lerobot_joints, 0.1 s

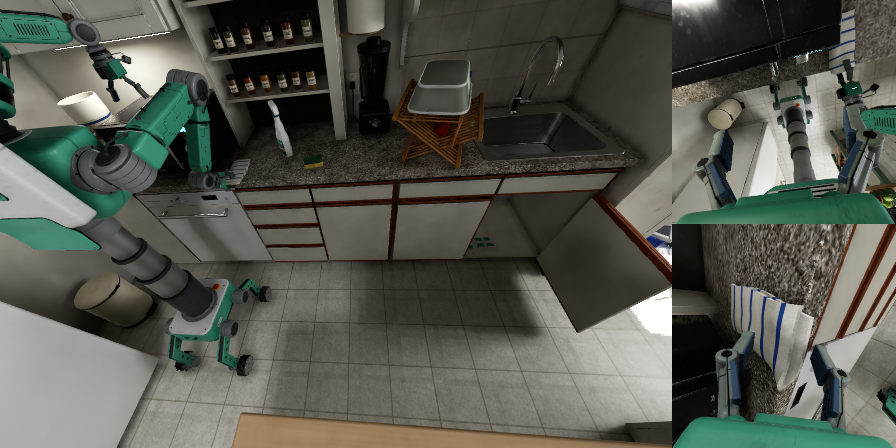R joints 107 8 12 131 6 75 75, 445 -249 888, 77 0 -64, -64 -1 -77, 69. L joints 152 -10 36 77 -9 -75 39, 474 -3 1289, 0 0 -100, 0 -100 0, 116. Torso joints 413. Base. Camera -467 -941 1581, 65 14 -75, 8 -99 -12
{"right_j1.pos": 106.8, "right_j2.pos": 7.9, "right_j3.pos": 12.3, "right_j4.pos": 130.9, "right_j5.pos": 6.2, "right_j6.pos": 74.6, "right_j7.pos": 74.6, "right_grip.pos": 60, "left_j1.pos": 152.3, "left_j2.pos": -10.5, "left_j3.pos": 36.2, "left_j4.pos": 76.9, "left_j5.pos": -8.7, "left_j6.pos": -74.9, "left_j7.pos": 39.0, "left_grip.pos": 100, "t1.pos": 412.6, "forward.pos": 0.0, "left.pos": 0.0, "turn_left.pos": 0.0}

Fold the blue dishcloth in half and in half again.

{"right_j1.pos": 107.7, "right_j2.pos": 8.0, "right_j3.pos": 12.5, "right_j4.pos": 131.4, "right_j5.pos": 6.5, "right_j6.pos": 74.0, "right_j7.pos": 74.4, "right_grip.pos": 25, "left_j1.pos": 152.3, "left_j2.pos": -10.5, "left_j3.pos": 36.2, "left_j4.pos": 76.9, "left_j5.pos": -8.7, "left_j6.pos": -74.8, "left_j7.pos": 39.0, "left_grip.pos": 100, "t1.pos": 412.6, "forward.pos": 0.0, "left.pos": -0.1, "turn_left.pos": 0.0}
